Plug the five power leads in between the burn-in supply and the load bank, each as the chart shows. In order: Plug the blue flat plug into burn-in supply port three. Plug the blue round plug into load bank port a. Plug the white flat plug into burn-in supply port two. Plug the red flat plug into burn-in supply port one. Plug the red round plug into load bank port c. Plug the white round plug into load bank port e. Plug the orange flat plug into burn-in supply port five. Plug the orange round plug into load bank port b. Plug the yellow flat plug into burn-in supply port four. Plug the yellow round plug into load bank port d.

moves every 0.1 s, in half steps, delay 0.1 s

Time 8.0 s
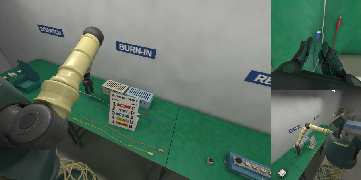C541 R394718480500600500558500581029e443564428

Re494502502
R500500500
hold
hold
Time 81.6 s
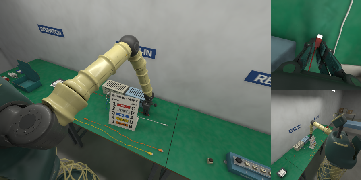C541 R538734433500600500458500409016e495566411

hold
R503484498500498500500
R509466496
R519448492500496500500
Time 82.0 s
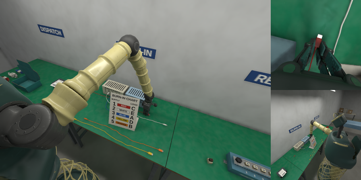C541 R538732433500600500458500409015e495563410

R528440488
R550444481
R571454472
R581462466
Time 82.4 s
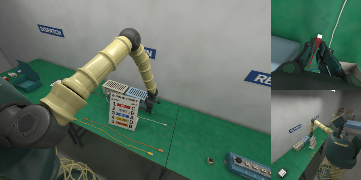C541 R547720430500600500460500408015e499555404

R582464465
R583468466
R586470470
R582466472
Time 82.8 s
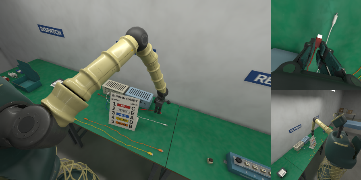C541 R565713422500600500460500408015e507553397

R577460471
R572452471
R569446474
R566440476
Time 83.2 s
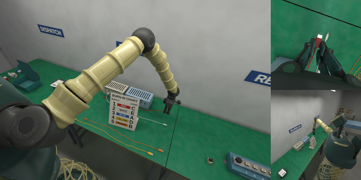C541 R582704416500600500460500408015e513550390

R564436474
R562434474
R561434469
R558430471
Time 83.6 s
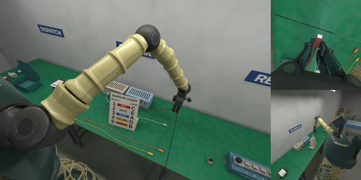C541 R596690411500600500460500408015e517545384

R553426475
R546420479
R539414483
R530410487
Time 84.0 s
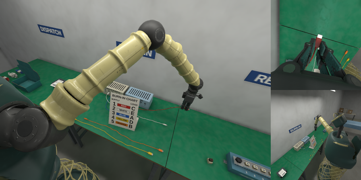C541 R608674405500600500460500408015e518539378

R522408490
R513410494
R505410497
R502408499
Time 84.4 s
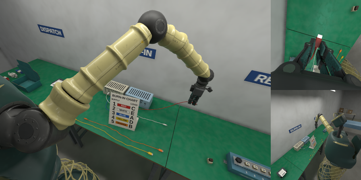C541 R614655404500600500460500408015e515529374

R500406500e484474494
R499406498
R498406497
R498404497
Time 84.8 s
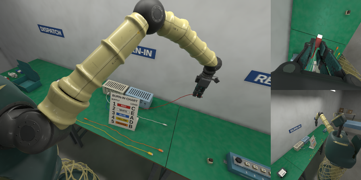C541 R615635403500600500460500408015e508519372

R498404497
R501404502
R502406503
R497410507
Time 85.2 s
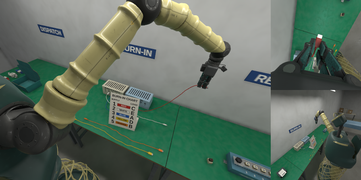C541 R615613403500600500460500408015e505513368

R491412508
R482414509
R473418513
R463422517
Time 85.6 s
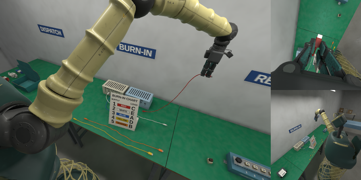C541 R611594405500600500460500408015e500507366

R456424520
R453432517
R457442514
R463456510e470484505
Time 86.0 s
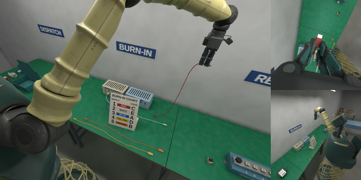C541 R603579409500600500460500408015e490500366

R476468507
R491484504
hold
hold
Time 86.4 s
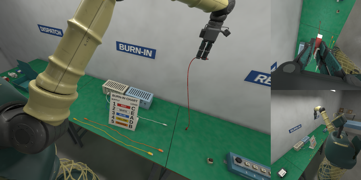C541 R599573410500600500460500408015e488499367

hold
hold
hold
R494496499
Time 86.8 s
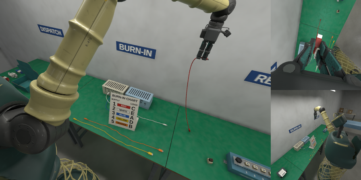C541 R599573410500600500460500408015e488499367

hold
R497498499
hold
hold
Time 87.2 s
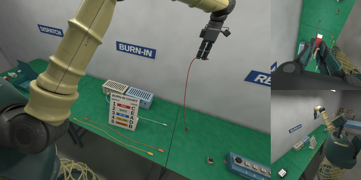C541 R598573410500600500460500408015e487498367

hold
hold
hold
hold
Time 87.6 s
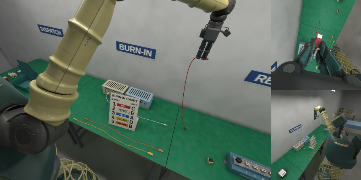C541 R598573410500600500460500408015e487498367

hold
hold
hold
R484500513500494500500
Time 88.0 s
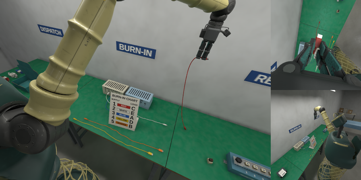C541 R598573410500600500460500408015e487498367

R471500529500486500500
R452498544499480498500
R437498554500474500500
R421502562500470500500
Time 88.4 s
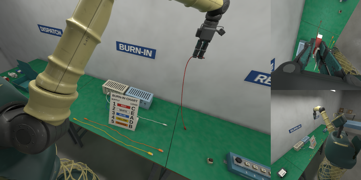C541 R591574418500600500471500404015e482496369

R412504566500468500500
R411506564500468500500
R411508561501466502500
R411514557501466502500
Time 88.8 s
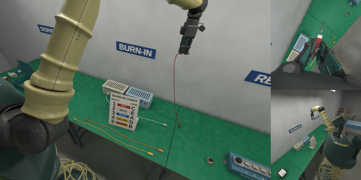C541 R573575431501600499494500400015e470493371

R410520552500468500500
R408522549500470500500e447490511
R405522549501470502500
R403528545501470502500
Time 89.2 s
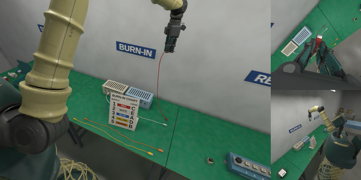C541 R554580443501600500519500402015e459490373

R405534541500472500500
R406540539500474500500
R406544539501474502500
R407544540501474502500
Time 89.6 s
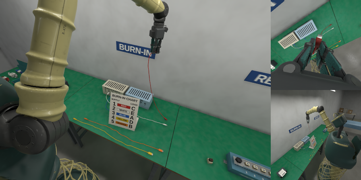C541 R533588452501600500539499408015e450489374

R410544538501476502500
R413548539500476500500
R414552537498476501500e467510522
R414556537501478502500e468512524
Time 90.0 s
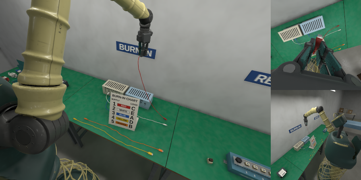C541 R514599461501600500556499417015e442490378

R412562534501480502500
R415564528500480500500
R417566524500482500500
R421570519501484502500
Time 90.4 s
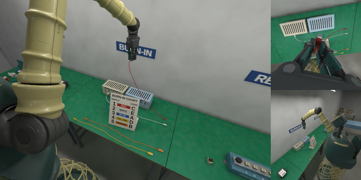C541 R495613468501600500568499427015e435494384

R424572519501484502500
R425572521501484502500
R422574523500484500500
R425574521500484500500
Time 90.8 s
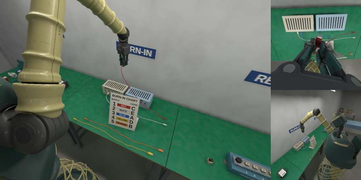C541 R479629472500600500576500435015e431499390

R430576518500486500500
R433578515501486502500
R430580513501486502500
R428582511503486501500
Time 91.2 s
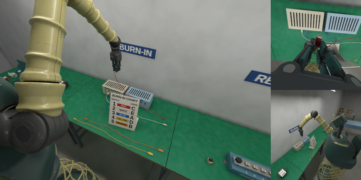C541 R463646476500600499583499444015e427506398

R428582511502486499500
R432582506500486500500e473544535
R439584502500488500500e475546535
R439586502501490502500e478548536
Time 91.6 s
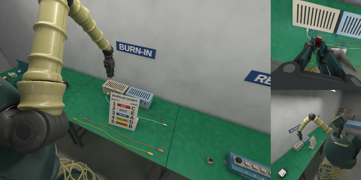C541 R448664478501600500588499453015e421516406

R438590505501490502500e479554538
R440594506500492500500
R444594506500494500500
R453594505
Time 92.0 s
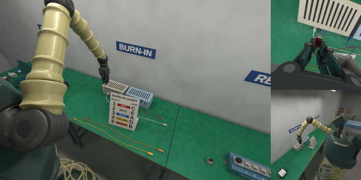C541 R435684479500600499591499459015e415530414

R461594507503498501500
R463600505
R462600508
R468590507
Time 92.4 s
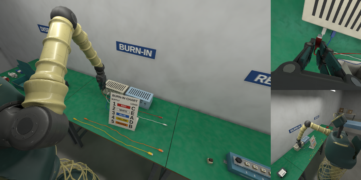C541 R426706481500600499592500460015e412547422

R479574504
R488556503
R492542503
R497522502
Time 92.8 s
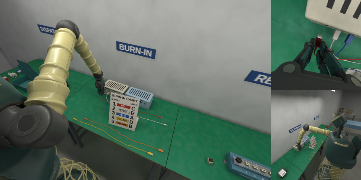C541 R422721482500600500592500460015e411558426

hold
hold
hold
hold
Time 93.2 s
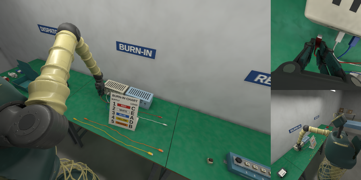C541 R422723482500600500592500460015e411559426

hold
R501500502
R503502501
hold
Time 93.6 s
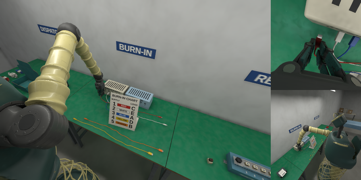C541 R422723482500600500592500460015e411559427

hold
R500498500
hold
R501500502
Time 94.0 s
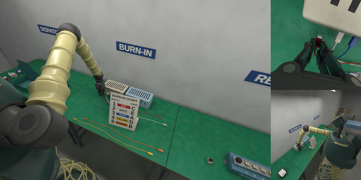C541 R422723482500600500592500460015e411559427

R508500509
R513500516
R511500517
R508500512
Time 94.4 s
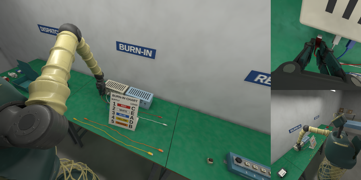C541 R424723485500600500592500460015e413561427

R504498507502502499500
hold
hold
hold
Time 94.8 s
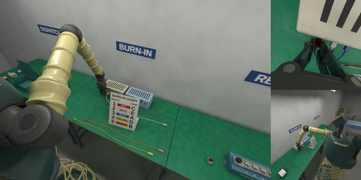C541 R425723486501600501591500459015e412561427

hold
R499500503
R499500506
R503500508
R504500507
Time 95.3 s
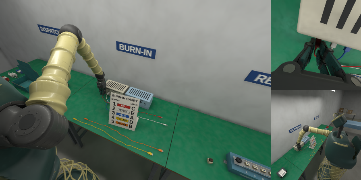C541 R425723487501600501591500460015e412561427

R504500507
R503500508
R503500508
R504500509
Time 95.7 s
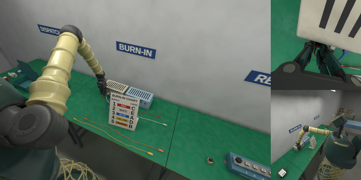C541 R426723488500600500591500459015e413562428

R503500512
R504498514
R506498516
R506500516
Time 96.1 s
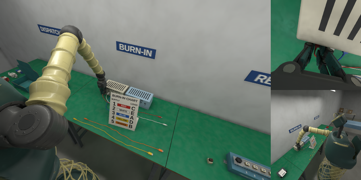C541 R426723489500600500591500459015e413563428

R504500514
hold
hold
hold
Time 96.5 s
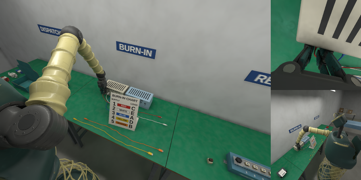C541 R426723489500600499591499459015e413563428

R502500506
R500500500
R498500497
R497500495
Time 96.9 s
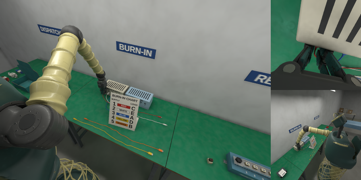C541 R426723489501600501591500460015e413562428

hold
hold
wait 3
R499498496498500501515
R501498497498500501509
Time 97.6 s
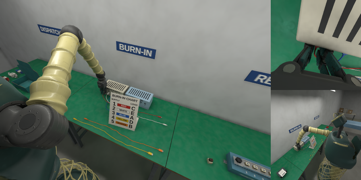C541 R426723489501600501591500459017e413562428

hold
hold
hold
R500500500
hold
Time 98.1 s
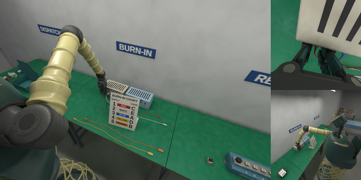C541 R426723489500600500591500459024e413562428

hold
R498482494500498500500
R498464487
R510448472500504500500
R526446456500510500500
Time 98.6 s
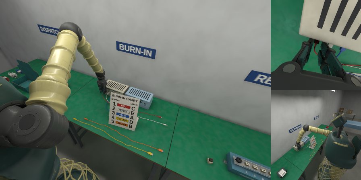C541 R427716486500600501591500459024e414555426

R556454451498520501500
R582470446498528501500e546456486
R595482444498532501500e553466489
R599486446500534500500e561472491
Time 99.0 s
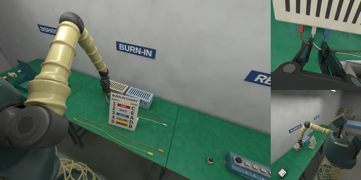C541 R443709474500600501582500443024e423544422

R599490451500534500500
R602492454499536498500
R601494457497536499500
R599496458498536501500
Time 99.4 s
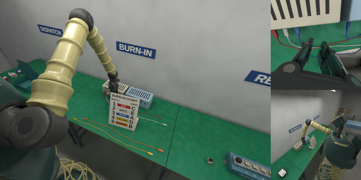C541 R465707464500600500564500423024e438540420

R591500459500534500500
R586502460499534498500
R581504463499536498500
R579504467500536500500
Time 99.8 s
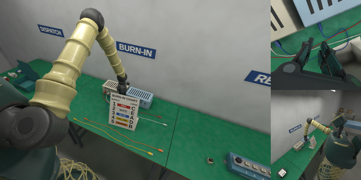C541 R484707456500600500541500409024e451540418

R577508468500536500500
R576508469499536498500
R577506468499534498500
R582504468500534500500
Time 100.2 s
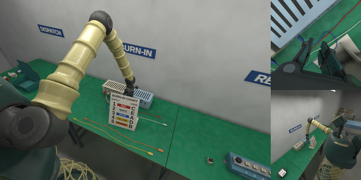C541 R501709449500600500516500401024e462542417

R590506462500536500500
R597510458500536500500
R598510456502532499500e556520487
R599510458501528497500e554524488
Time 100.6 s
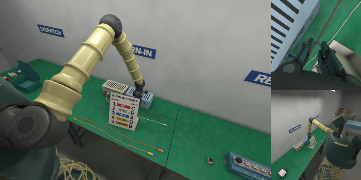C541 R522711440499600500490500401024e475545414

R599514458499524498500
R601522457500522500500
R602526461500520500500
R600528467499518498500
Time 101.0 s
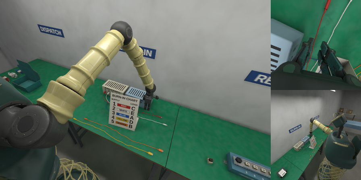C541 R544715431499600500473500404024e489553410

R583524474501514497500
R565520479502510499500
R549514484502506499500
R537512487499504498500
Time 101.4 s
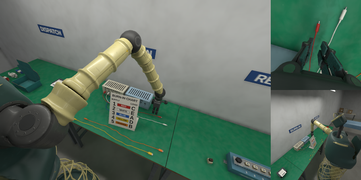C541 R559720426500600500465500406024e498561407

R518506495
R503500501502502499500
hold
hold
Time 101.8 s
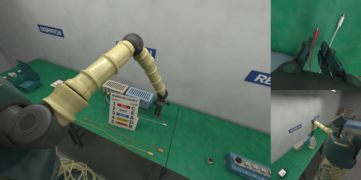C541 R562721426500600500463500407024e500562406

hold
hold
hold
R498498501
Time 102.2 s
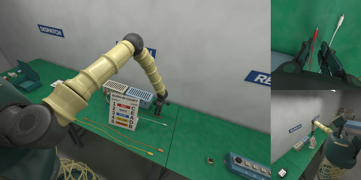C541 R562721426500600500463500407024e500562406

hold
hold
hold
R512526504500492500500
R524550508500488500500
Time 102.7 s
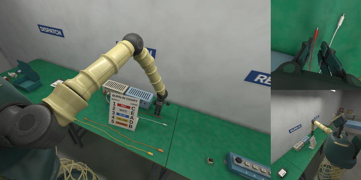C541 R562722426500600500464500407024e501564406

R521552503498492501500
R507538500
R499518498
R496502498
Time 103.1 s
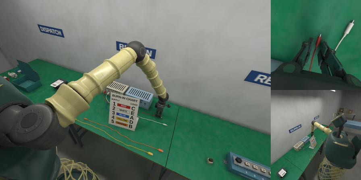C541 R566732427499600499469499405024e504573407

hold
hold
hold
hold
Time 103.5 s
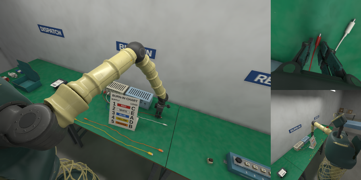C541 R565732427500600500469499405024e504573407

R499498498
R499498498
R499498498
hold
